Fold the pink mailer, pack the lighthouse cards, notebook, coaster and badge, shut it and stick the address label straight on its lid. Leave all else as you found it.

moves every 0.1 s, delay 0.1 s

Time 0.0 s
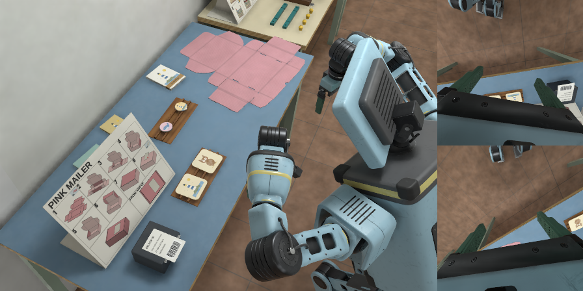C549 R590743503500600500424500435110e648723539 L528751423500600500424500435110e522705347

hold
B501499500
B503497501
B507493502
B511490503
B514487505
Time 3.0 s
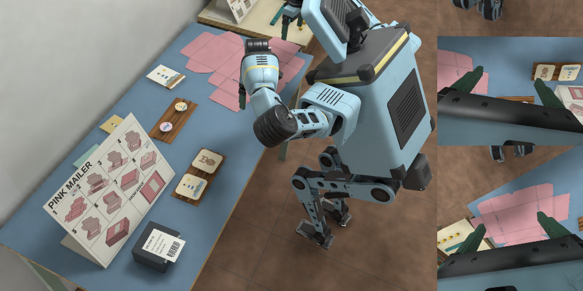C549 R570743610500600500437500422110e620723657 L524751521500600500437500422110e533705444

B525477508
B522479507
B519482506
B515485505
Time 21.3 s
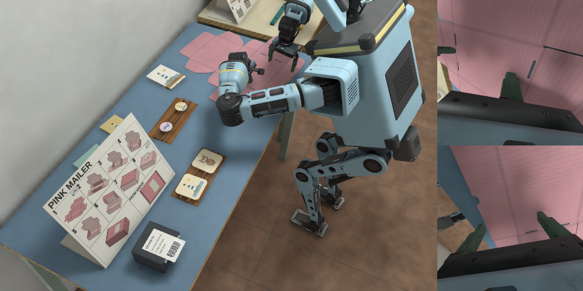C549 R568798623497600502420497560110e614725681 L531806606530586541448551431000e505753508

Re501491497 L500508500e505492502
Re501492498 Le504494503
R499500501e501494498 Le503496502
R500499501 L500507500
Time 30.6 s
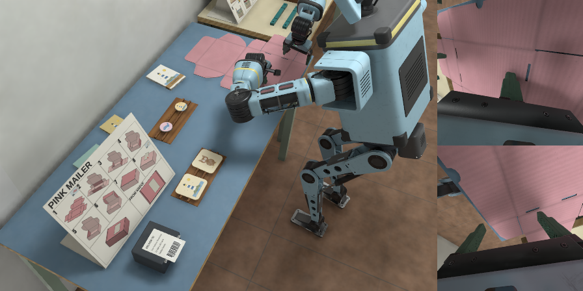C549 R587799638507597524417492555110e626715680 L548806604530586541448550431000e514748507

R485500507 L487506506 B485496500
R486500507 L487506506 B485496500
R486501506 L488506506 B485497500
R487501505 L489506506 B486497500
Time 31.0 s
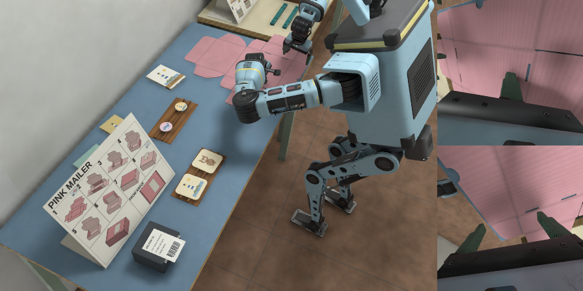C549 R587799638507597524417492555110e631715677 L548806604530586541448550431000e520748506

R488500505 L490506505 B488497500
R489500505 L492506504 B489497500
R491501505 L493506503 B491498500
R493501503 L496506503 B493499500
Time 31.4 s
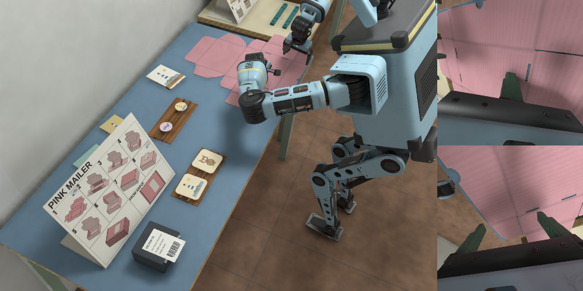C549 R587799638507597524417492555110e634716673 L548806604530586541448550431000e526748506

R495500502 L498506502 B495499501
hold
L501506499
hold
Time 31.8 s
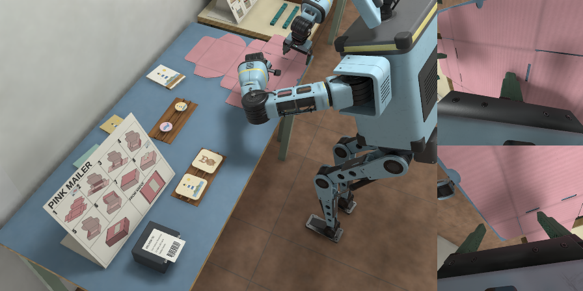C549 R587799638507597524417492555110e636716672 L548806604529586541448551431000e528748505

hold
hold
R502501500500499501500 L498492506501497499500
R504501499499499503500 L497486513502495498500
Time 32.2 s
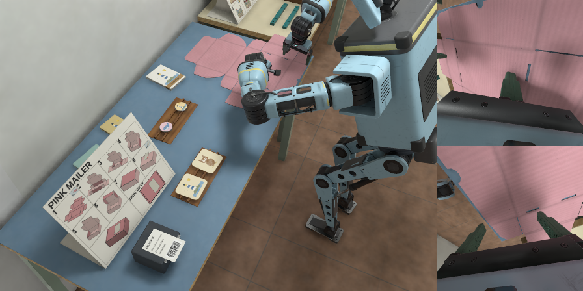C549 R587799638506597524417492555110e636716672 L548806604530586541449551431000e528748505

R505501499499499504500 L498487519502495498500
R505500500499499504500 L500496520502495498500
R505500500499498503500 L500499522502496499500
R506501499499498503500 L500501523502496499500
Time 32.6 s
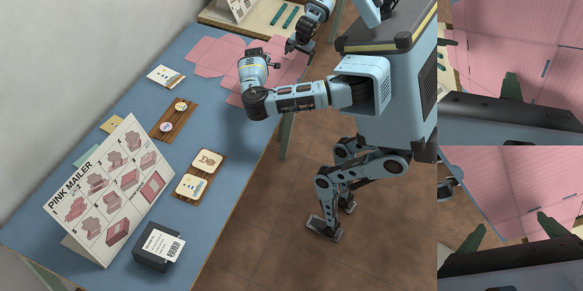C549 R589799637501597523416488553110e639716674 L548802612529584546456554429000e528748509

R506501499499498504500 L501501523502496499500
R506501499499499504500 L502503520502496499500
R506501499499499503500 L501508515
R506501499499498503500 L501514509501499500500
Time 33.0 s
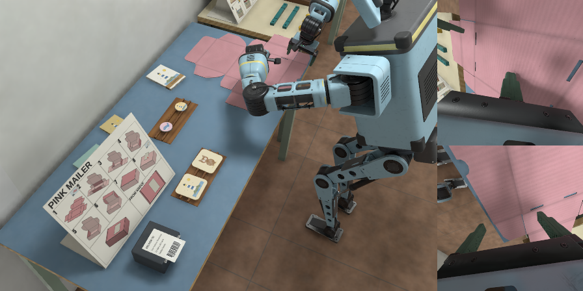C549 R592799637495597522416484552110e642716676 L548803622528582550461557428000e529749517

R505501499499498503500 L502511504
R505500499499499503500 L504504502
R505501499499499504500 L507503502
R506501499498498504500 L509503503
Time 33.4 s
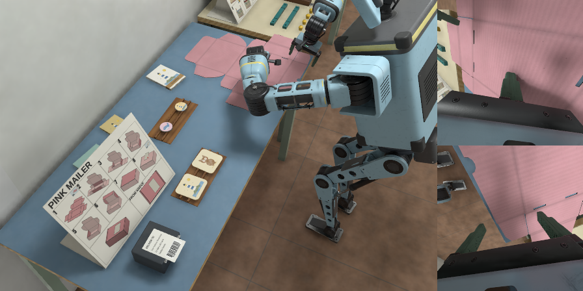C549 R594799636490597520416480550110e646716678 L549806623527582551461557428000e531751519

R506501499498498503500 L512503504
R505501500499499503500 L514503504
R505501499499499504500 L515504504
R506501499499499504500 L515504504
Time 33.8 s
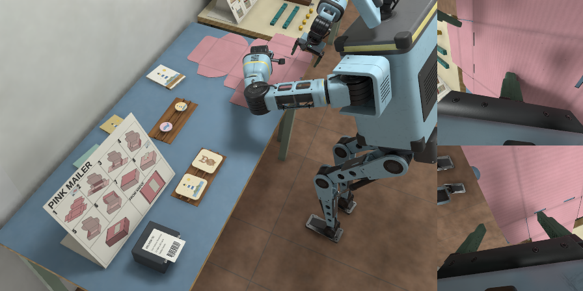C549 R596800636484597518416477548110e650717680 L553805625527582551461557428000e531752520

R506501499499498503500 L516504504
R505501499499498503500 L515504504
R505501499499499504500 L513504504
R505501499499499504500 L511504504
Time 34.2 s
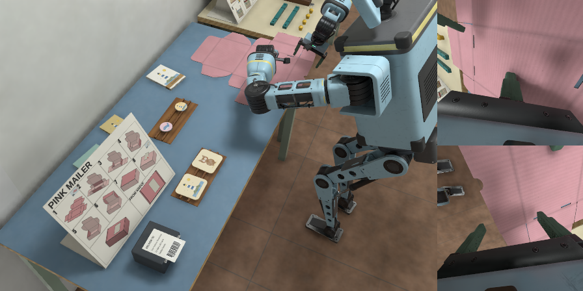C549 R598800635478596516416473547110e654718682 L559806626527582551461557428000e532752522

R506500499499498503500 L509504503
R506500499499498503500 L506504502
L504503500
hold
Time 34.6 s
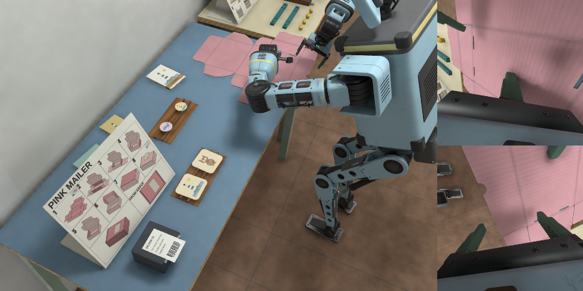C549 R601800635473595515416469545110e659719684 L562806627527582551461557428000e532753524

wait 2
L501505500
L501507500
L501509500
L501510500
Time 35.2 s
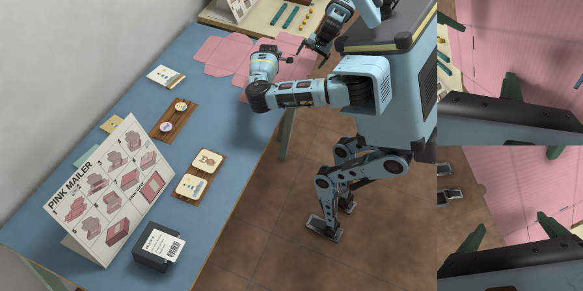C549 R601800635473595515416469545110e659720684 L562806627527582551461558428000e532753524

L501510500
L501510500
L501511500
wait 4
L501511500
hold
hold
R497504504501499502500
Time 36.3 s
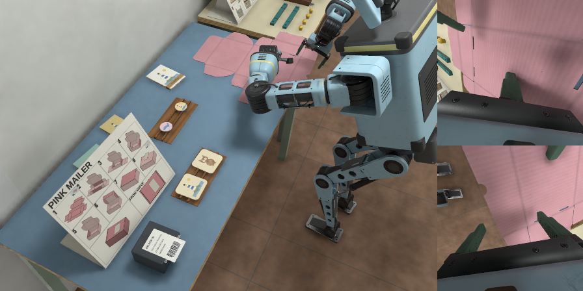C549 R601800634473595515416469545110e659720684 L562806627527581551461558429000e532753524

R494507507502498504500
R493508509502497505500e503503501
R492507509502497505500
R492507508502498505500
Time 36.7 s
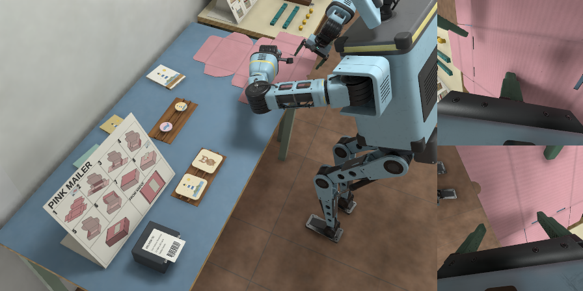C549 R599803637467593516417463541110e660721684 L562806627527581552461558429000e532753524

R492509507502498505500
R491510506503499506500
R491510505503500506500
R493505503
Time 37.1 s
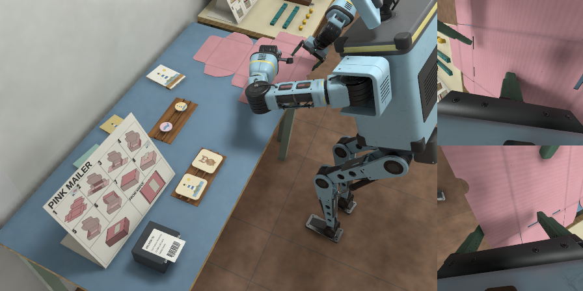C549 R595806640459589519419455538110e661724684 L562806627527581551461558429000e532754524

R495500502
R495493502
R495489503499500498500
R494489503497500495500
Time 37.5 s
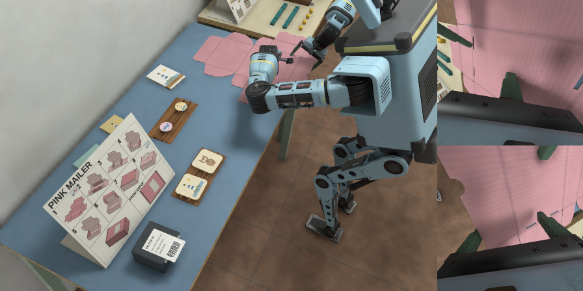C549 R594806640459589520419454538110e660725684 L562806627527581552461558429000e532754524

R494490503496500493500
R493491503496500492500
R493491503496500492500e493484497
hold
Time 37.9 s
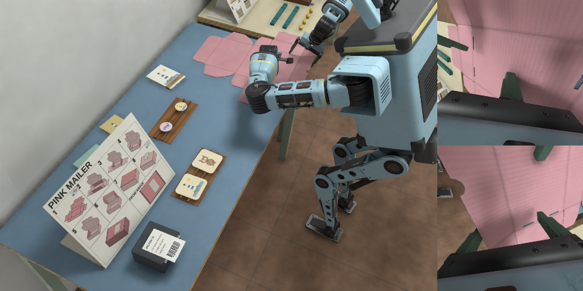C549 R593802641469594514415466539110e659720684 L562806627527581552461558429000e532754524

R496497501499501499500
hold
L501512499
hold
L501513499
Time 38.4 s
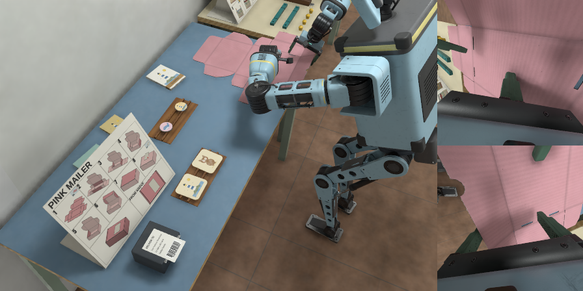C549 R593801641472595513414469540110e658717683 L562806627527581552461558429000e532754524

L502514499
hold
L501515499
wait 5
R494494503498500496500
R492489505496500492500
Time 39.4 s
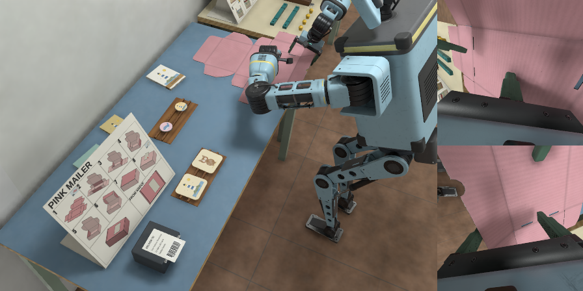C549 R593801641472595513414469540110e658717683 L562806627527581552461559429000e532754523

R489487506496500492500
R489488505496500492500
R487488506496500492500
R486489506496500492500
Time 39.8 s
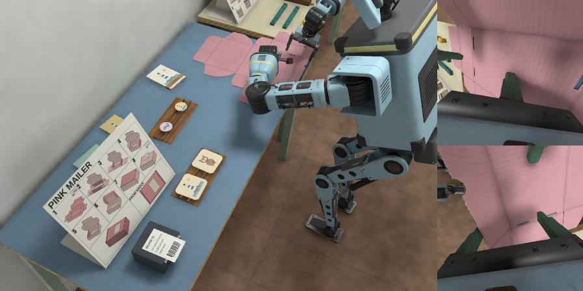C549 R590797643483598508411481541110e655714682 L562806627527581552461559429000e532754524

R485490506496500493500
R484491507497500494500
R484494508497500494500
R484496508498500495500
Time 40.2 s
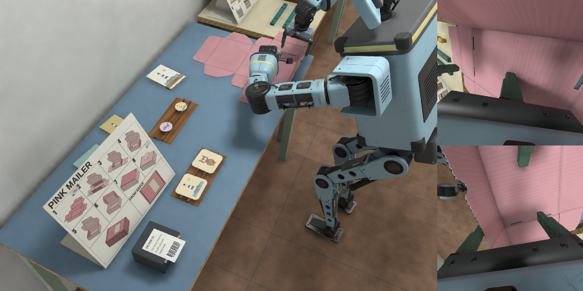C549 R584793645493600503410493542110e650712680 L562806627527581552461559429000e532754524

R483497509498500497500e487498493
R482498509498500498500
R482500508499500498500
R484504506
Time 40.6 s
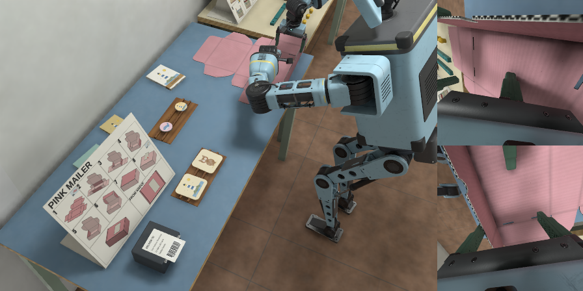C549 R578792648499600500409499542110e645712677 L562806627527581552461559429000e533753524

R488503504 L502516499
R494501502500500501500
L502515499
hold
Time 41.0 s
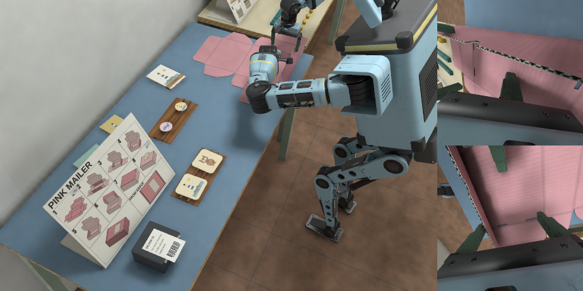C549 R574792650500600500409500542110e642713676 L562806627527581552461559429000e533753524

R498500500
R503499499
R507498497
R510498496
R511498496
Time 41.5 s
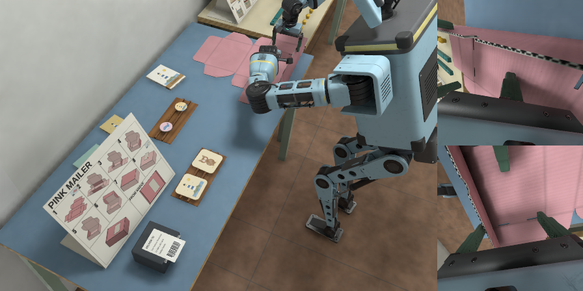C549 R576792649500600500409500542110e643713677 L562806627527581552461559429000e533753524

R511499496
R511500496
R511501496
R510501496
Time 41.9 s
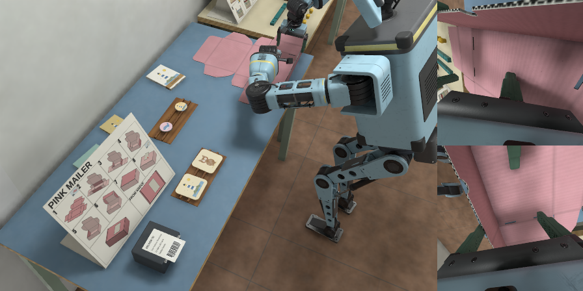C549 R581791647500600500409499542110e647712678 L562806627527581552461559429000e533753524

R506501498
R502501500
R500501501
hold
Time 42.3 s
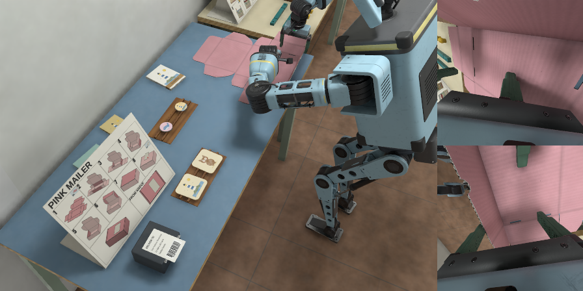C549 R584791645499600500409499542110e649712679 L562806627527581552461559429000e533753524

hold
hold
R499501502
R498502502
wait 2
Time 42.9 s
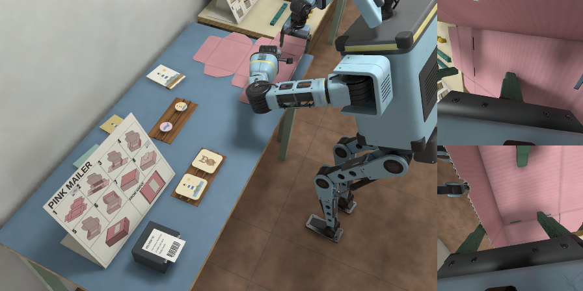C549 R584792645500600500409500542110e649712679 L562806627527581552461559429000e533753524

R499501502
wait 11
R503503499
R507506497
R509507496
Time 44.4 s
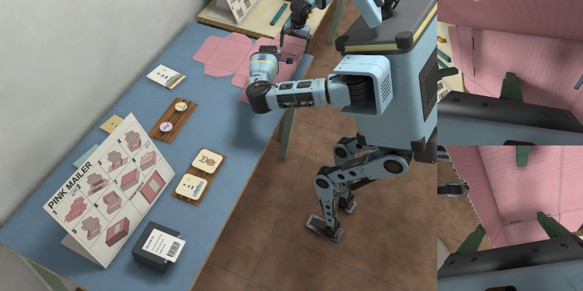C549 R584792645500600500409500542110e649712679 L562806627527581552461559429000e533753524

R509508496
R509508497
R508508498
R504505499e500499500
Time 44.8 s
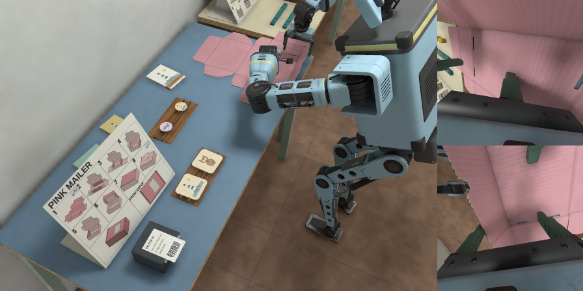C549 R588795643500600500409500542110e651713680 L562806627527581552461559429000e533753524

R501503500
hold
hold
L501506500
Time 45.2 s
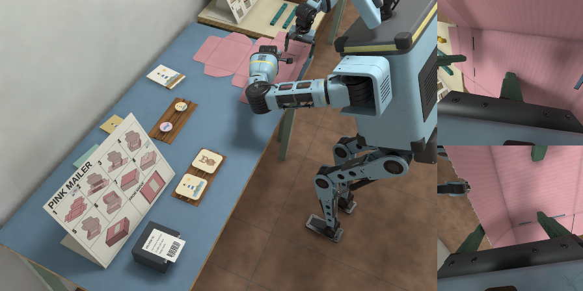C549 R590796643500600500409500542110e651713680 L562806627527581552461559429000e533754524

L500499500
L496498500499499499500
L489498499501497498500
L481500498502496498500
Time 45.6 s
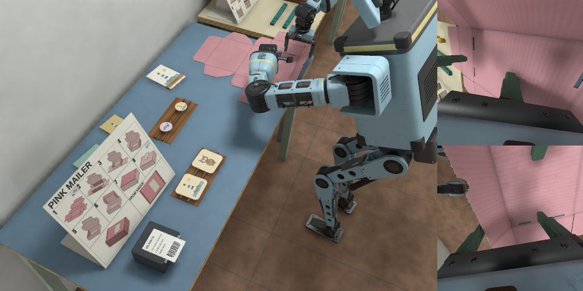C549 R590796643500600500409500542110e651713680 L562805627528582551461558428000e532753524

L477501497503496498500
L481505497503497498500
L487508497503498499500
L493509497
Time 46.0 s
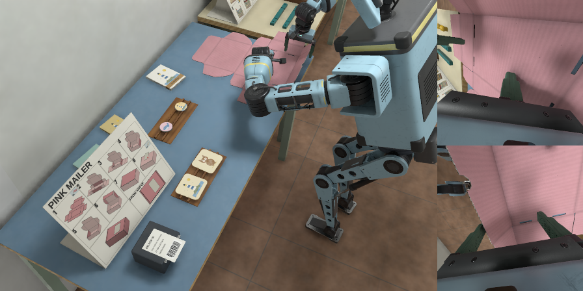C549 R590796643500600500409500542110e651713680 L554805627527578556467562429000e532754520

hold
hold
hold
L497509498
L497512498
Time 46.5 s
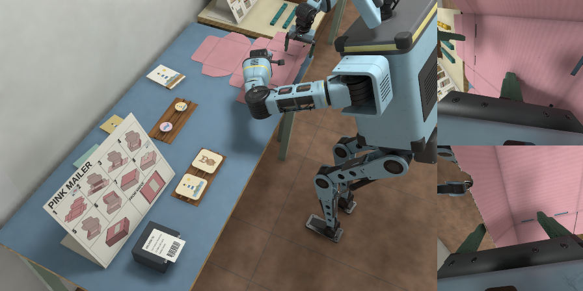C549 R590796643500600500409500542110e651713680 L553806626528577558468564430000e532755518

L497513498
L497514498
hold
L497515498
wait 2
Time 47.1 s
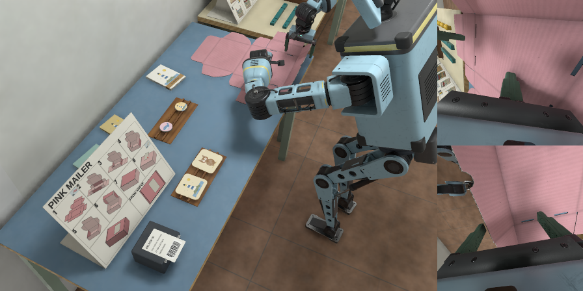C549 R590796643500600500409500542110e651713680 L553806626528576559468565431000e532755518

hold
hold
L497515498
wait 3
R493498504
R488495507
R486494509
R487495508
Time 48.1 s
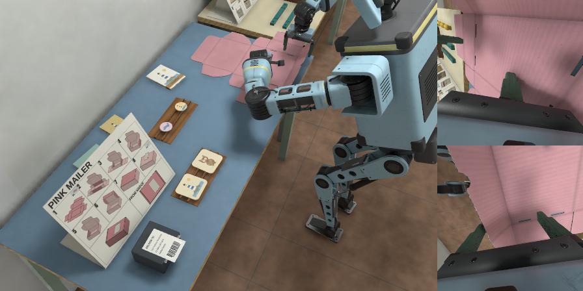C549 R588795644500600500409500542110e650713680 L553806626528576559468565431000e532755518

R485495508
R484495507
R484496507
R485498507
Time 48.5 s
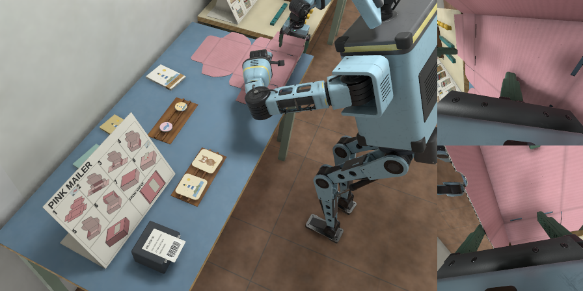C549 R582792647500600500409500542110e648712679 L553806626528576559468565431000e532756518

R484499507
R483500508
R483502508
R485503507
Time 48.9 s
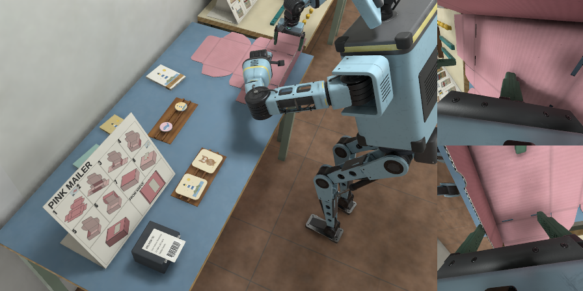C549 R576791650500600500409500542110e644713677 L553806626528576559468565431000e532756518

R490503505
hold
hold
hold
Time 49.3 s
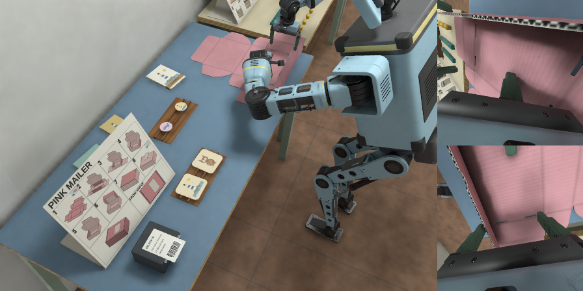C549 R573792652500600500409500542110e642714676 L553806626528576559468565431000e532755518

R497502501
R495502502
R493503503
R492504503
R493504503
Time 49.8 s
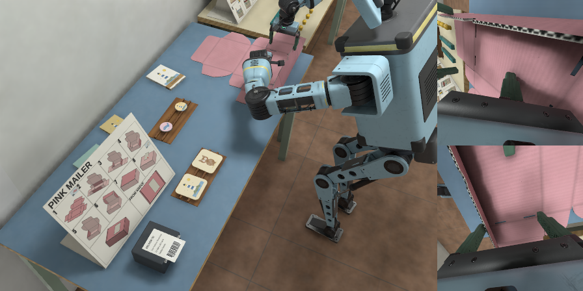C549 R572792652500600500409500542110e641714676 L553806626528576559468565431000e532755518

R493504503e496499497
R493504503
R493505503
R494506503 L498516498
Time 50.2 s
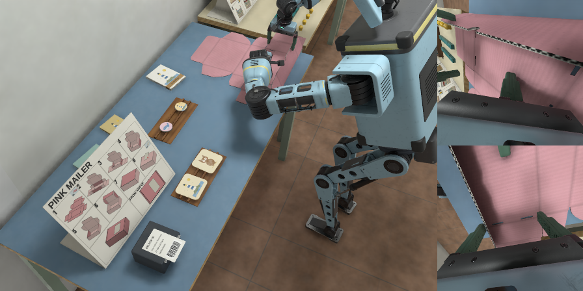C549 R569793653500600500409500542110e639714674 L552806626528576559468565431000e532755518

R494505503
R494506503
R494506503
R494506503
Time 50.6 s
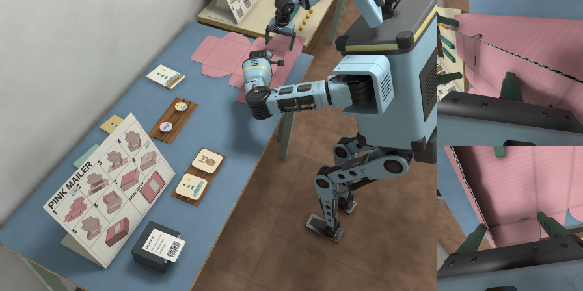C549 R568794654500600500409500542110e638716674 L552806626528576559468565431000e532755518

R494506503
R494506503
R494507503
R494507503
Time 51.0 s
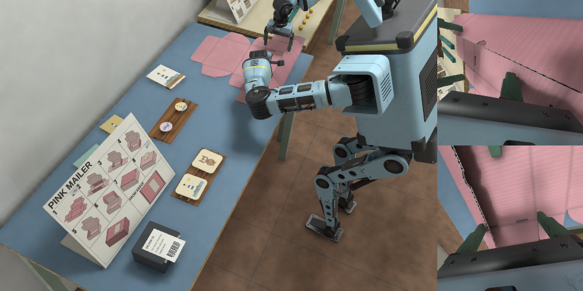C549 R566796655500600500409500542110e636717673 L552806626528576559468565431000e532755518

R494508503
R494509504
R499501501500500500500
hold
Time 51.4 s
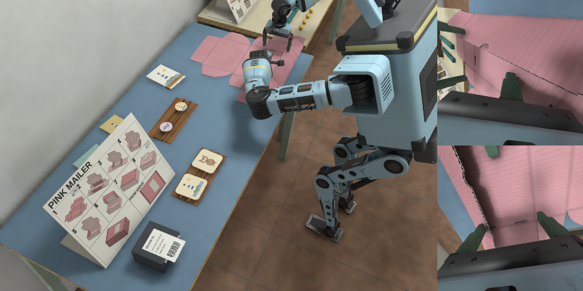C549 R565797655501600499409502542110e635718672 L552806626527576559468565431000e532755518

R498501501501501502500
R497502502
hold
R498502502500500501500
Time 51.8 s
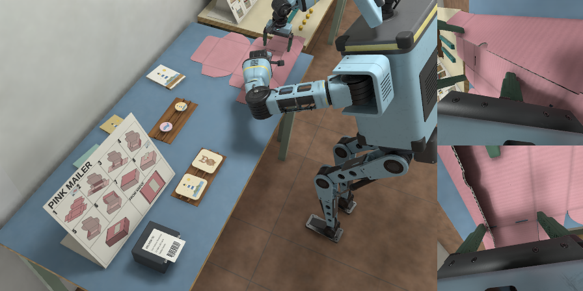C549 R565796655501600499409501542110e636718672 L552806626528576559468565431000e532755518

hold
R498502502501500502500
hold
hold
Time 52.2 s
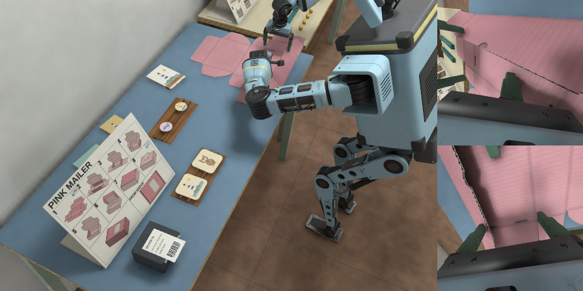C549 R565796655500600500409500542110e636718673 L552806626528576559468565431000e532755518

hold
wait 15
R501498498
R506494494
R509492492
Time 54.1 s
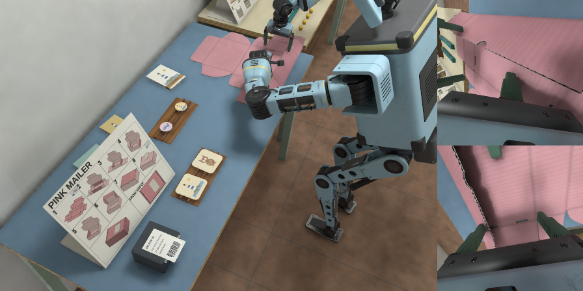C549 R566795654500600500409500542110e637717673 L552806626528576559468565431000e532755518

R512493493501499501500
R513494494
R515497494
R516500494
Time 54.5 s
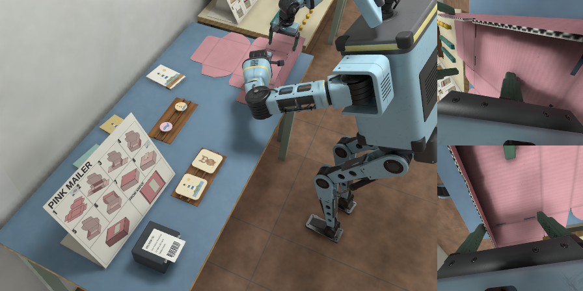C549 R572792650499600501409498541110e641714675 L552806626528576559468565431000e532755518

R516502494
R515503493499500500500
R514504493
R515505493
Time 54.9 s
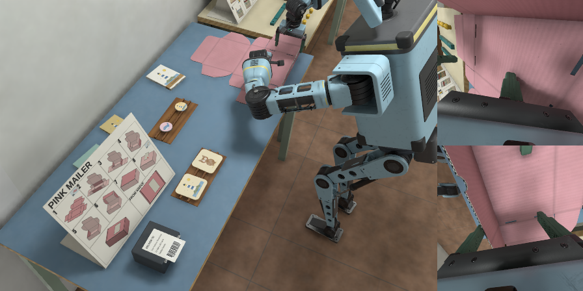C549 R579792647498600501409498541110e646713678 L552806626528576559468565431000e532755518

R515506494e507497503
R509504497
R502502500
hold
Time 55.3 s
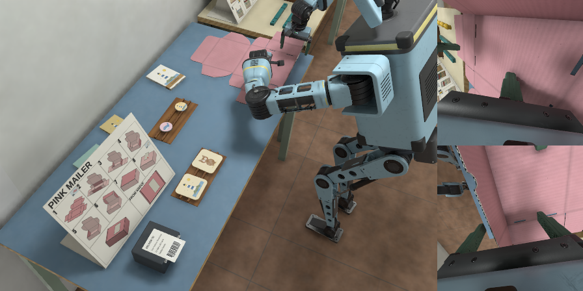C549 R584793645498600501409498541110e649712679 L552806626528576559468565431000e532755518

hold
hold
R502504500502500504480
R506507498504501508460
R509508497504501509500
